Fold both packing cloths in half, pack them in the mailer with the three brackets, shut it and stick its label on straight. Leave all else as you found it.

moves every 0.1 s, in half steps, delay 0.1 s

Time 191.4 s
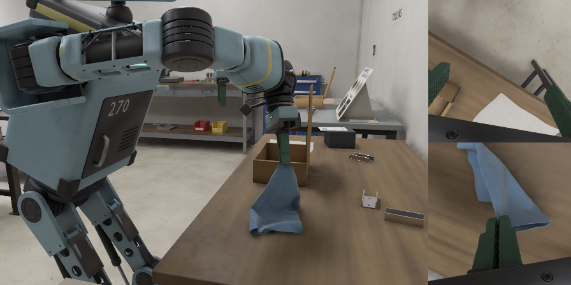C514 R544565452505594466487534593002e490494417 L510544587500600500495500600110e458502643

hold
hold
hold
R491502505497496499500
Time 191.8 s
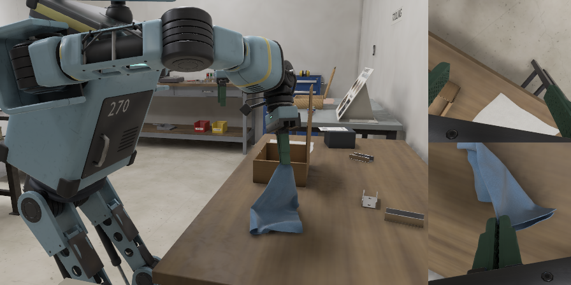C514 R544565452505594466487534593002e490494417 L510544587500600500494500600110e458502643

R483506512496490499500
R478510521493486498500
R473514526491482499500
R472518529489480500500
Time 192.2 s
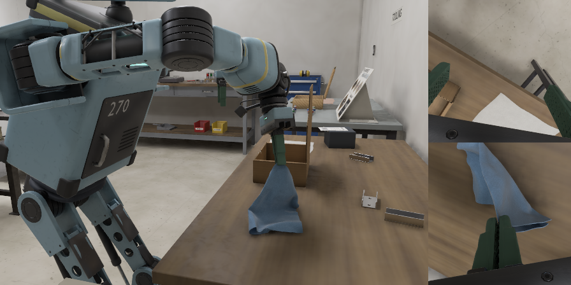C514 R541566454508593464481537591002e490494417 L510544587500600500494500600110e458502643

R474520528491482499500
R474522528490482497500
R476524528490482497500
R478526527490484495500
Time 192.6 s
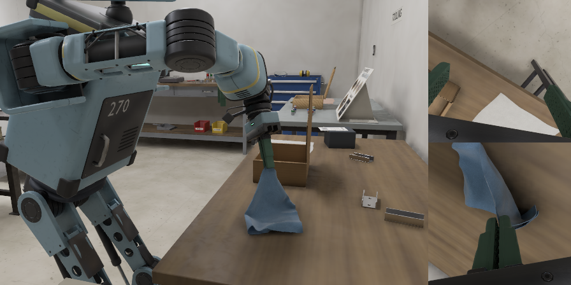C514 R536570461515590459469544585002e491494421 L510544587500600500494500600110e458502643

R479526526490486495500e507504532
R481528526490486495500e506502536
R481528526490486495500e506510534
R481532524490488495500
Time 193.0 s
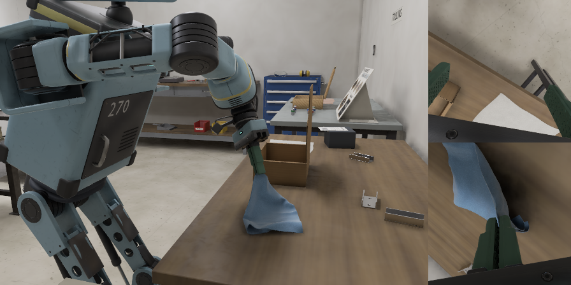C514 R531576466523586454462551577002e492496427 L510544587500600500495500600110e458502643

R483534523490492495500
R485534524492496494500
R486536526492498494500
R487538524492498494500e502540535
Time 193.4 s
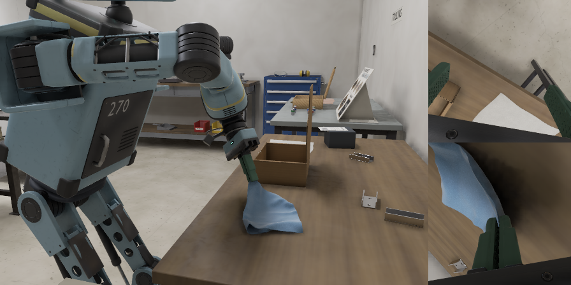C514 R528583472529581450459558570002e494500435 L510544587500600500494500600110e458502643

R490536520492500496500e501550527
R493528515495500498500e500546517
R495520510495500498500e498534511
hold
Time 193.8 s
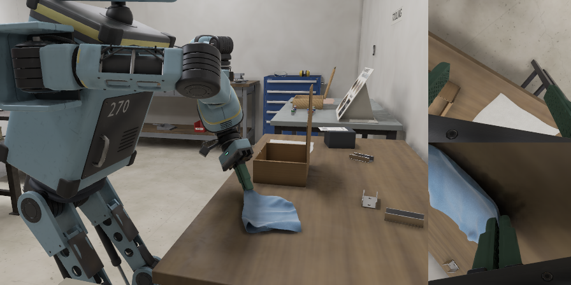C514 R525591476531578445461563567002e494510441 L510545587500600500495500600110e458502643

R499504503
hold
hold
R500500500500500500522
hold
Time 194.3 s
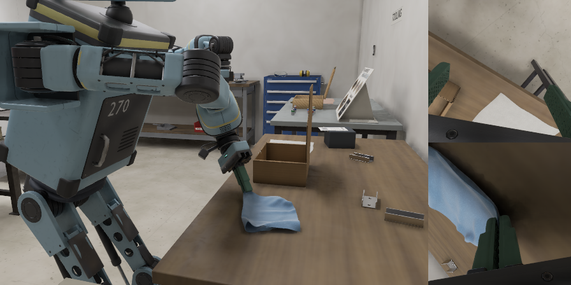C514 R525592477532577444461564566002e494512442 L510544587500600500494500600110e458502643

hold
hold
hold
hold
R496484506505498502503 L502500489500496500493
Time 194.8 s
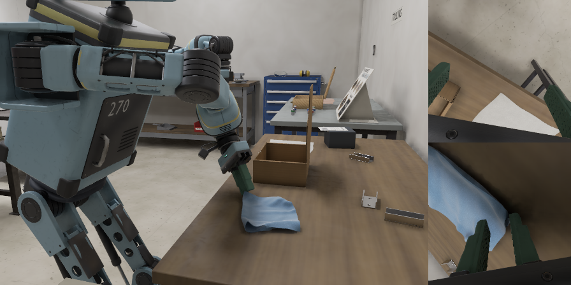C514 R525592477532577444461564566024e494512442 L510544587500600500494500600110e458502643

R493470511511496507508 L506500475500492500486
R493462505517490511500 L508502461500482500500
R492460494517482513506 L508504455500472500492
R492462488517480513500 L506506451500468500500
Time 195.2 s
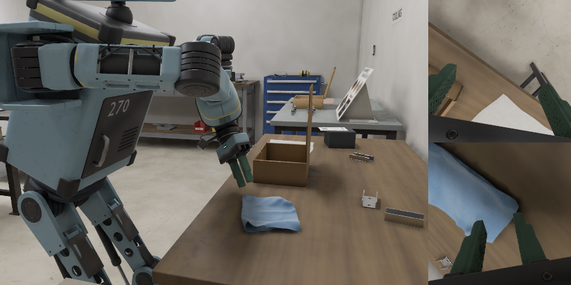C514 R524586478530583453454556569038e494508437 L512545581500600500484500599089e464502642

R492468484517480513500 L505508447500468500494
R491474480515478514500 L507508440500466500500
R492478477513476512503 L508508432500466500495
R493484473511476513500 L510510420500468500500
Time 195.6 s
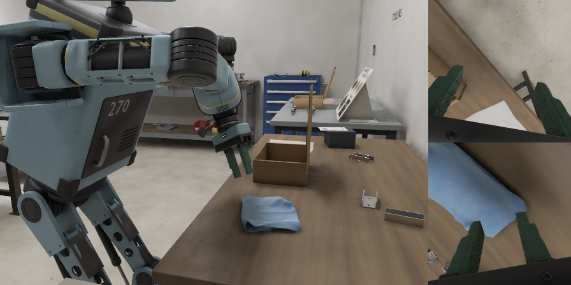C514 R522579474529591469438542566041e492502423 L513546569500600500460500592077e477503638

R494488466508478512500 L511512411500468500495
R495490461507478513500e480482443 L511512405498468501500
R495488461507476513500 L511512403498468501495e599508425
R496488459508478512500 L510514401500468500500
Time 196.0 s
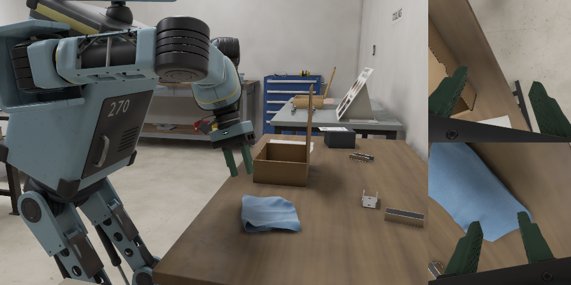C514 R520576467525595480423532556041e488498410 L515549549500600500440500580067e499506626

R495490455508478510506 L510516401499470498495
R496494453506478511500 L511520403499470498500
R497494455506478511500 L512520407500470500495
R499496454506478511497 L513522409498470501500
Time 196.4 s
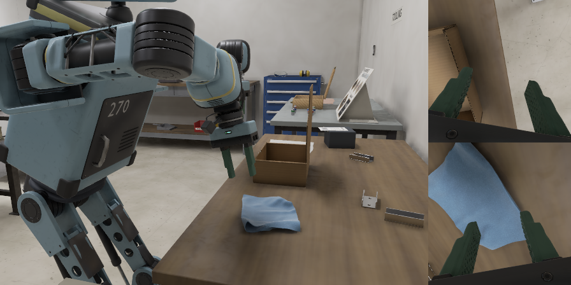C514 R519574457520597488413523543047e482497397 L517553528500600501423500564057e518509607

R500498451506478511500 L515524408497470499496e543510411
R499500454506480511500 L517526409500470500500
R500502458506482511500 L518528411500472500500
R501506461503484509500 L516534412499474498500
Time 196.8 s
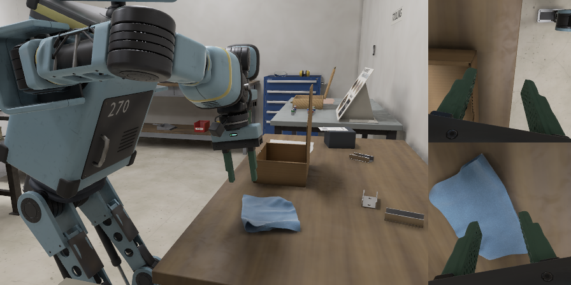C514 R519574447513599496406514530044e475497387 L520558508500600501411499545053e528512586

R502510463501484510500e483500481 L512540413497474499496
R502512463501486510500 L513544415497474499500
R506512462501486508500 L514548419499474498497
R505516460501486508500 L515556421500474500500
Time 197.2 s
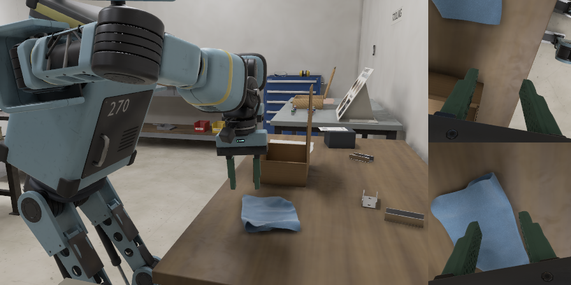C514 R519576439506600499402506519044e471498382 L523567489500600500404500526046e531516568

R506514462501486508500 L514554425498476501500
R505512471503490508500 L511544441497482499500
R505508479501492504500 L508530461499486498500
R502504489 L504516482
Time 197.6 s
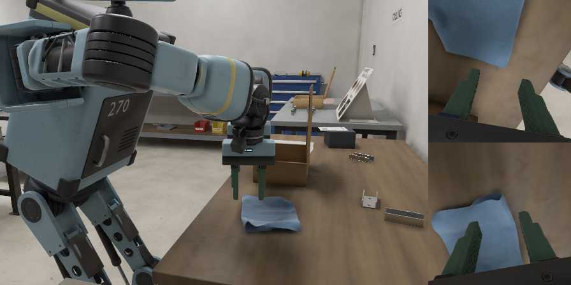C514 R520579432500600501400500510044e468501380 L525577475500600500401500511046e530522553

hold
hold
hold
L500500500
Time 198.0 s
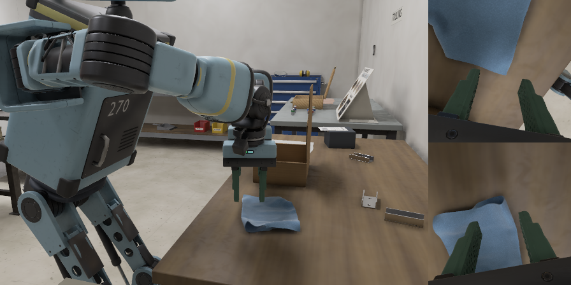C514 R521579431500600500400500509044e468501379 L525578474500600501400500509046e530523550

R500502500 L500502500
R501510502 L500512500
R500524506501498502504 L501526502498502501500
R501538508 L499540504
R501546510498498501497 L500550506500502500500
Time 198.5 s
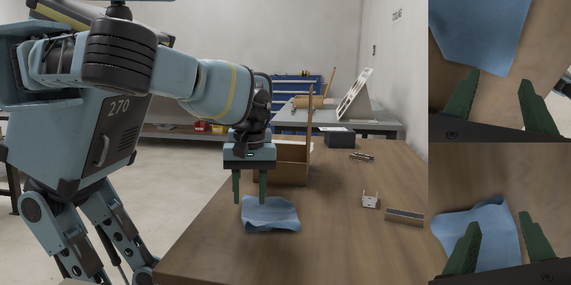C514 R521581432500600500400500508048e468503380 L525581474500600500400500509046e530525551

R502550512498496501500e516520516 L499554504500504500500
R501550510500496500500e513520514 L499552503
R502540506 L501540502
R504526505 L501526502499502498500
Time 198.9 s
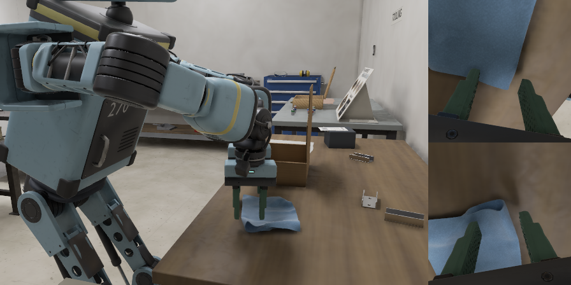C514 R521592434499600500400499506045e472508383 L525592475500600500401500511046e528531551

R501514502 L498514501
hold
R500500500 L500500500
hold
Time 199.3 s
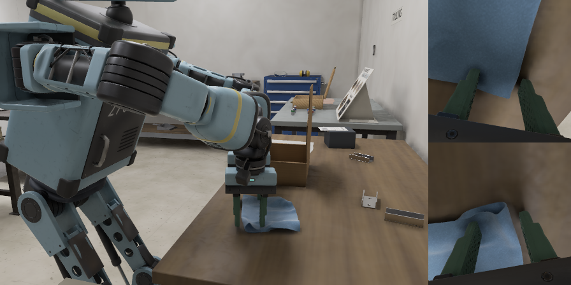C514 R521595434500600500400500506045e472510384 L525596475501600500401501512046e528532552

hold
R501502502 L500502500
R500504500 L500504500
R500506500 L500506500
R500506500 L500506500
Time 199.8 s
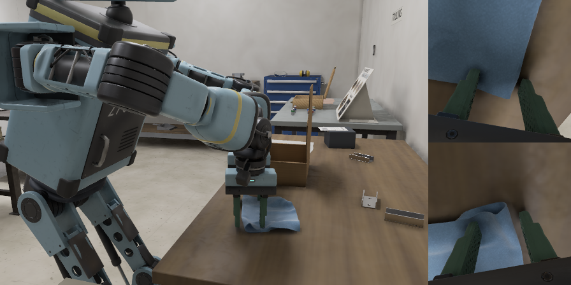C514 R521596434500600500400500506045e472510384 L525597475501600500401501512046e528532552

R500506500 L500506500
R500506500500500500493 L498506501501500502493
hold
L500506500
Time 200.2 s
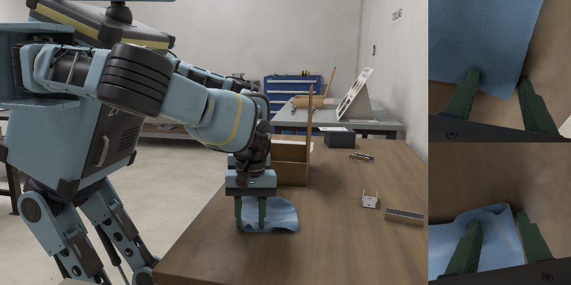C514 R522597434500600500400500506038e472511384 L525597475501600500401501512039e527533552

L498506501500500500497
R497506499
hold
R497504499501500502490 L498506501501500502493
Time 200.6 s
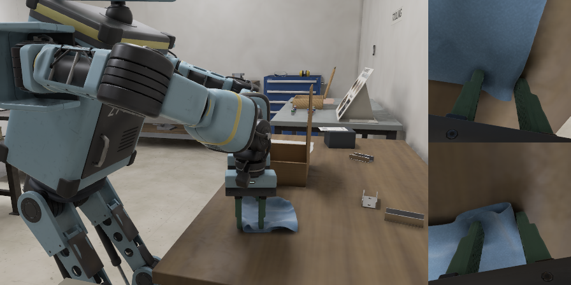C514 R522597434500600500400500505038e472511384 L525597475501600499401501512036e527533552

R497504499501500502490
R498506501
hold
R497506499499500503494 L498504501501500502492
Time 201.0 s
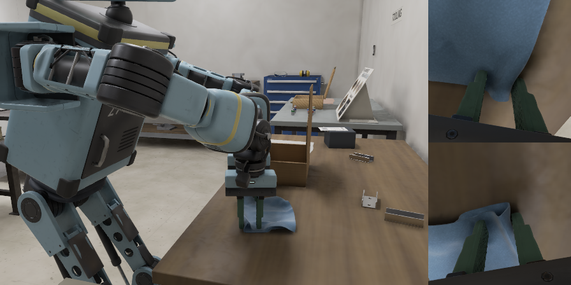C514 R522597434500600500400500505029e472511384 L525597475501600500401501512030e527533551

hold
R498504501 L498506501
hold
R497506499501500502490 L498506501501500502492
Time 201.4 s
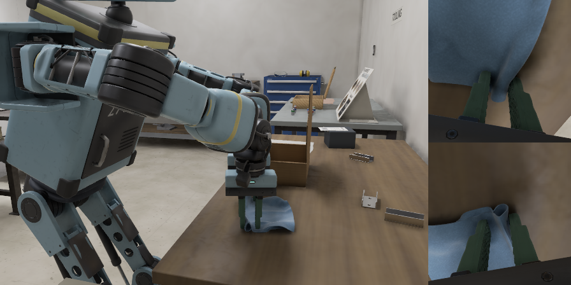C514 R522597434500600499400500505023e473511384 L525597475501600500401501512022e527533551

R497506499501500502490
hold
hold
R497506499501500502495 L498504501499500503494
hold
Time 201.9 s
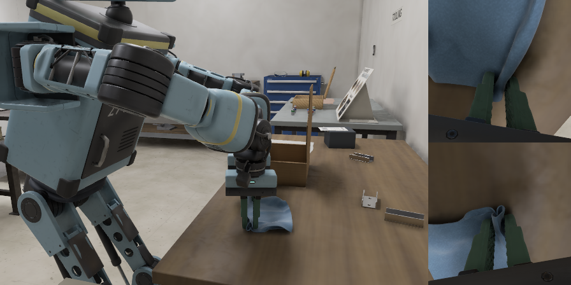C514 R522597434500600500400500505013e473511384 L525597475501600500401501512014e527533551

L499506503
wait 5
R497504499
hold
R497506499500500500495
hold
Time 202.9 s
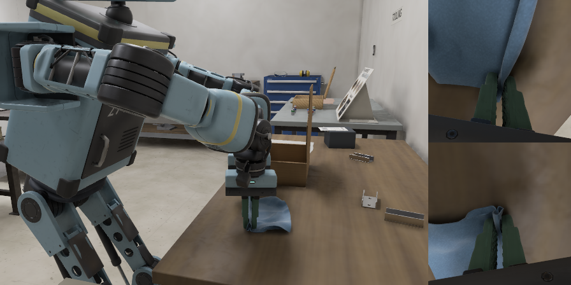C514 R522597434500600500400500505008e472511384 L525597475500600499401500512008e527533552

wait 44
R499504498
R499502498 L498504501
L498502501
R499500498
L500500500
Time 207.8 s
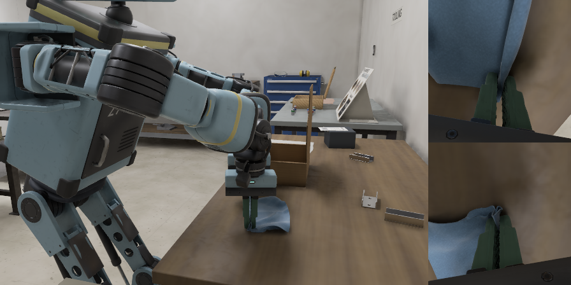C514 R521597434500600500400500505003e472511384 L525597475500600499401500512008e527533552

hold
hold
L501502502502500499495
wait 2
L498502501
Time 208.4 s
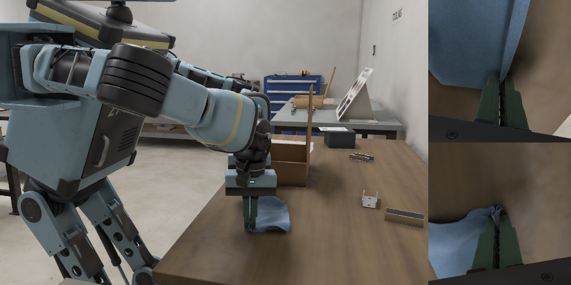C514 R521597434500600500400500505003e472511384 L525597475500600500401500512004e528532551

hold
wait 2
R500488500499502498500 L503488501499502498500
R502472499499504496500 L505472502
R504454501500506494500 L509456501499500496500
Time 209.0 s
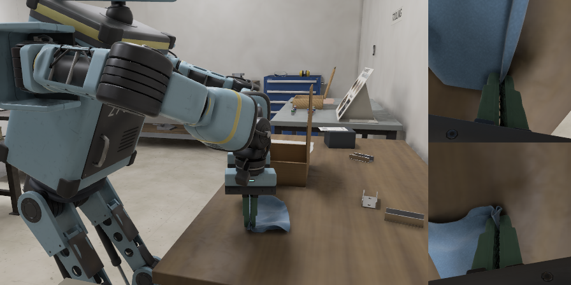C514 R522595434501600500400501506003e472510384 L525595475501600499401501513004e528532552

R508444499500510494500 L513446500500500494500
R512442498498510494500 L520442502499502492500
R515446499498510494500e497466497 L523444500499506492500
R517450500499510492500e497468499 L528448501499508492500
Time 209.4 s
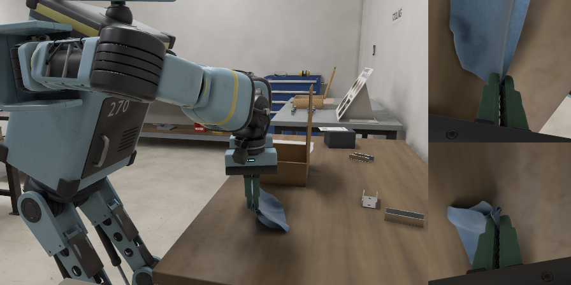C514 R524583434506600499401506513003e470505382 L529583475506600498401506514004e530526553

R519450500499508492500 L532450500499508492500
R522450501497508492500 L535452498499508492500
R523452500498510494500 L538456499500510494500
R527456499498510494500 L542458498500510494500
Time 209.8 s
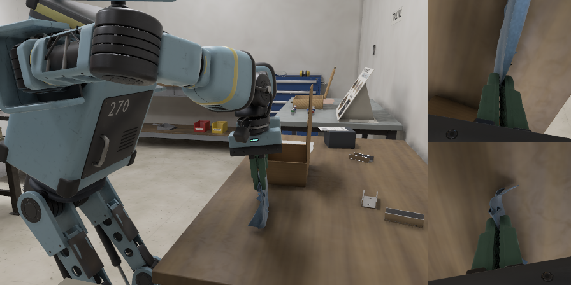C514 R528572435511599497403512519003e470498382 L536572474512599497403512520004e531520553

R531462498498510494500 L547460494500510494500
R535464496498510494500 L552462490498510494500
R535468496499510496500 L552466490498510494500
R529476498499508496500 L542476492499508496500
